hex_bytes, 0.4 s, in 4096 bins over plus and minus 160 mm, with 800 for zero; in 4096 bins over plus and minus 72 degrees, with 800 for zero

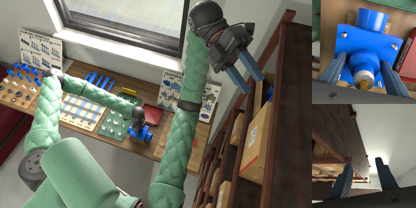R 215 391 313, 41 13 -90, 19 -98 -5, 40. L -102 1374 687, 0 100 0, 37 0 93, 63. Base. Camera 1482, 1 84 55, 100 -1 0

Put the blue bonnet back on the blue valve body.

8037FF7FC800800800A1C7FD80B7607FF7FC8006EF800800800
